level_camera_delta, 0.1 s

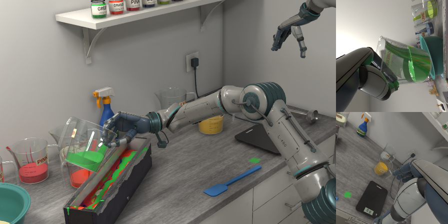R 380 443 1550, 0 100 0, -65 0 76, 93, tips 15 -10 122, 21 103 119, 4 105 123, -13 105 119, -28 101 98. L -194 608 1242, -54 23 -81, 83 31 -46, 0, tips 14 -40 121, 17 -52 120, 4 -55 122, -12 -61 119, -28 -65 108. Camera 854, -2 38 92, 100 4 0

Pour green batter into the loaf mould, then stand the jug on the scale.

R501500500 L491503494493492506500t505470484i502516493m501510495r501503499l500502500
